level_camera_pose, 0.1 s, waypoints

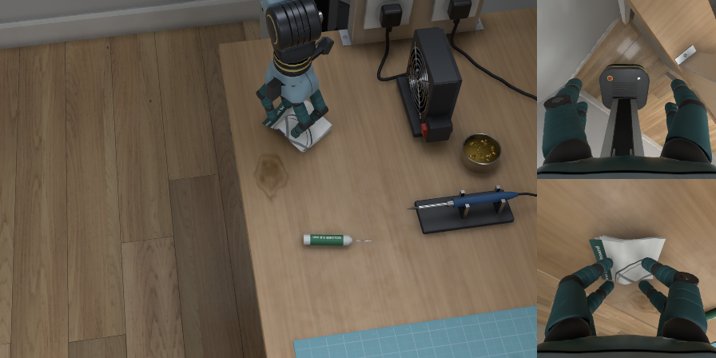R 29 1082 843, 0 100 0, 73 0 -69, 36, tips 19 -25 132, 19 27 131, -19 26 132, -19 -27 131. L 425 1020 1218, 0 100 0, -60 0 -80, 112, tips 19 66 131, 19 -66 131, -19 -66 131, -19 66 131. Camera 1121, -1 83 55, 100 1 0
R507771461500600500573500431036t500500500i500500500m500500500r500500500 L606755555500600500440500420112t500500500i500500500m500500500r500500500

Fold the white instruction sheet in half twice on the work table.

R507774461500600500573500431029t500502500i500497500m500498500r500503500 L606755554500600500440500420112
